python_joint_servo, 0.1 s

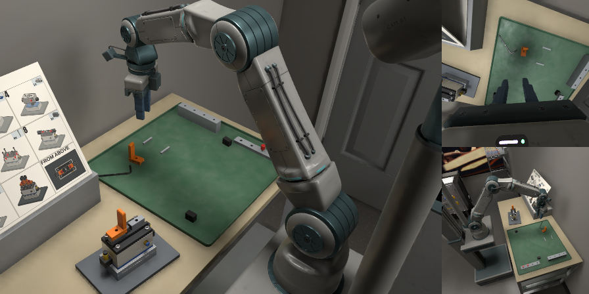R joints 1 32 -11 84 6 66 -35, 610 -89 220, -2 -1 -100, 36 -93 0, 30. Torso joints 505. Base. Camera -101 662 922, 41 -67 -62, -81 -58 8
arm.servo_j([0.022, 0.551, -0.198, 1.473, 0.103, 1.146, -0.606])
arm.gripper.move(0.030)
torso.move(0.505)
base.move(0.000, 0.000, 0.000)

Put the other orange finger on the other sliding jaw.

arm.servo_j([0.052, 0.681, -0.217, 1.296, 0.147, 1.181, -0.509])
